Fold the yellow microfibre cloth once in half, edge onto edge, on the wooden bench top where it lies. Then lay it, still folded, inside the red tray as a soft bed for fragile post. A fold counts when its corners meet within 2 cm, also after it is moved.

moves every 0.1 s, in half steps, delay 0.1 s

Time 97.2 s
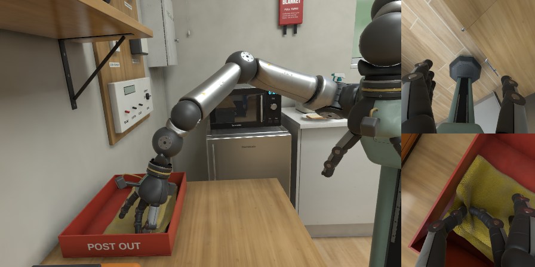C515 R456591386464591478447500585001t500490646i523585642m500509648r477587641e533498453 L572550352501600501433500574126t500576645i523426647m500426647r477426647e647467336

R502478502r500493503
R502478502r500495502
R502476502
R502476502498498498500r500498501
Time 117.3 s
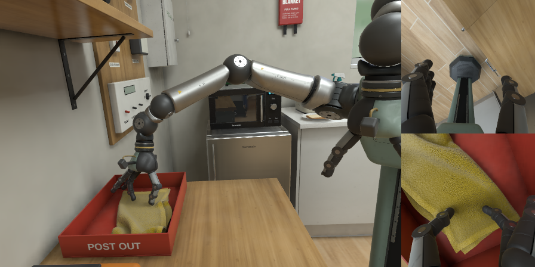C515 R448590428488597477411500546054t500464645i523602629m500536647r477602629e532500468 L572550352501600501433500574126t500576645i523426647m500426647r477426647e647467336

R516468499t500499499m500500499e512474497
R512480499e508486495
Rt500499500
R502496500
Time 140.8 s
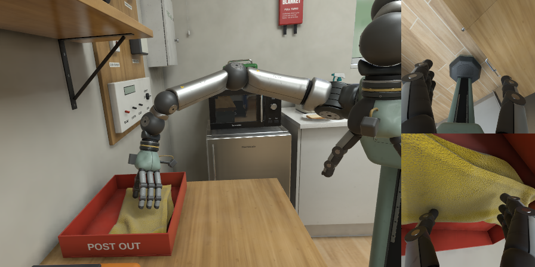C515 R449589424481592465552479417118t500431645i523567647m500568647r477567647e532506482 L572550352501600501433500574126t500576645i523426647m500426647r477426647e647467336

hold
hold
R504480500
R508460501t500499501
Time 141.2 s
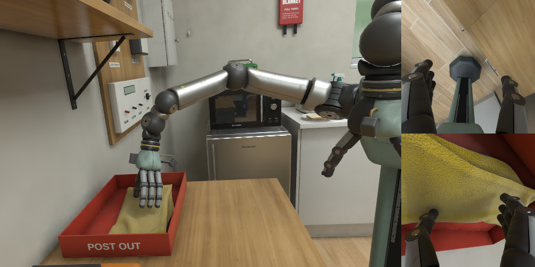C515 R449589425481592465552479417118t500431645i523567647m500568647r477567647e532506483 L572550352501600501433500574126t500576645i523426647m500426647r477426647e647467336

R523448508
R540446518
R553452525502502504500t500501500
R557466529507504505500
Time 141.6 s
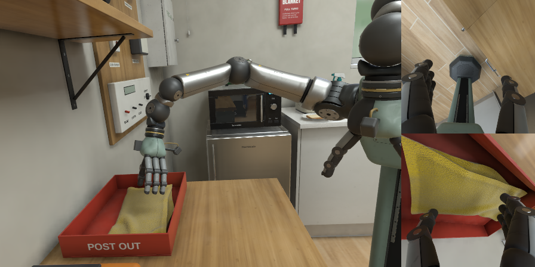C515 R455578428480592465552480417119t500430645i523567647m500568647r477567647e536501488 L572550352501600501433500574126t500576645i523426647m500426647r477426647e647467336

R561478531511506507500
R557486527513506509500
R550490524511506509500
R542490520509506507500
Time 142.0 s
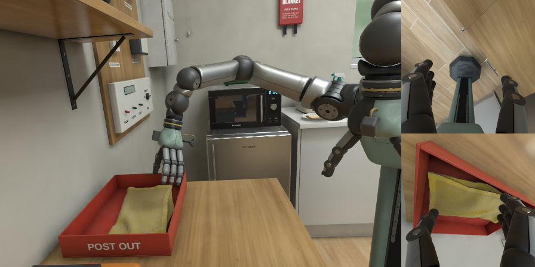C515 R467575434473592473549489414118t500431645i523567647m500568647r477567647e542500502 L572550352501600501433500574126t500576645i523426647m500426647r477426647e647467336

R525494512
hold
hold
hold
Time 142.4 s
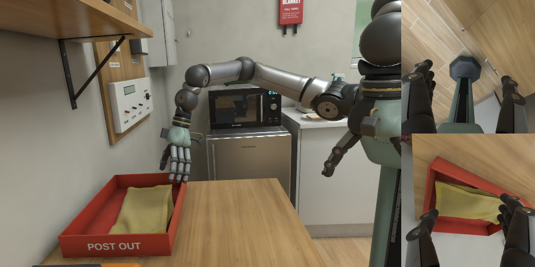C515 R471574437470592476548493412118t500431645i523567647m500568647r477567647e544501507 L572550352501600501433500574126t500576645i523426647m500426647r477426647e647467336

R493496468502498502500
R486494435
R480496411502498502500
R477496404502496502500
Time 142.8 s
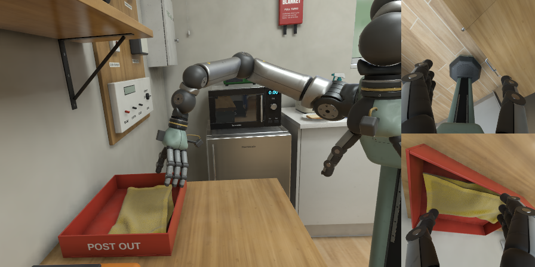C515 R468574428470593477549494413118t500431645i523567647m500568647r477567647e542497499 L572550352501600500433500574126t500576645i523426647m500426647r477426647e647467336

R477496402502496504500
R479496405502496504500
R479494405502496504500
R480494407502496504500
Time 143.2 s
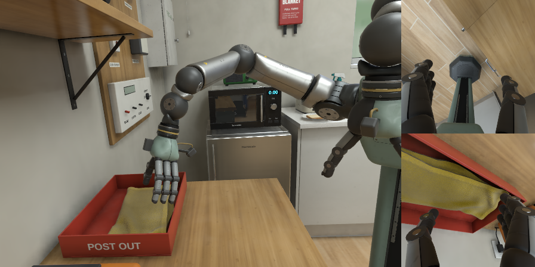C515 R463574406469593479551497414118t500431645i523567647m500568647r477567647e537492478 L572550352501600501433500574126t500576645i523426647m500426647r477426647e647467336

R480496417502496502500
R483496423502496502500
R486494435e491528424
R489494451500498504500e483546447
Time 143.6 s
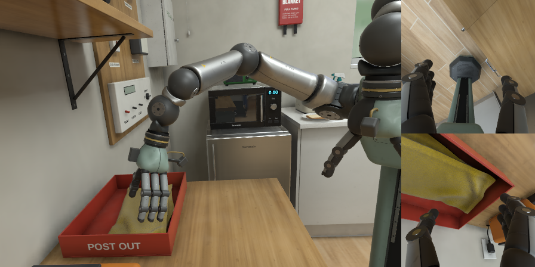C515 R458573388469593480554500416118t500431645i523567647m500568647r477567647e536492457 L572550352501600501433500574126t500576645i523426647m500426647r477426647e647467336

R496498478500500502500e487536471
Re495518486
hold
R504496500
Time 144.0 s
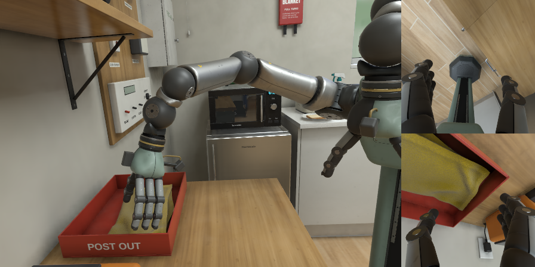C515 R457573383468593480554500416118t500431645i523567647m500568647r477567647e534498450 L572550352501600501433500574126t500576645i523426647m500426647r477426647e647467336

R506498499502498500500
R513500511506490495500
R522502520509482489500e497508492
R526502526511478485500e497514492
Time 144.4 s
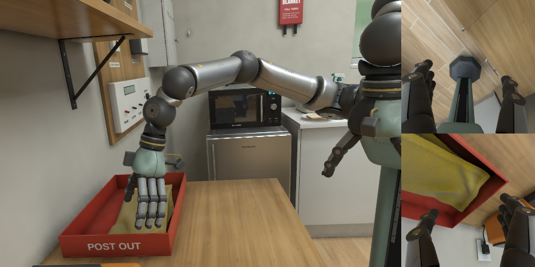C515 R458573385472594481558501419118t500431645i523567647m500568647r477567647e534498450 L572550352501600501433500574126t500576645i523426647m500426647r477426647e647467336

R526504526511478487500e493522485
R522502522509482489500e492526483
R520502516507486489500e494528476
R513500509505492493500e498520478
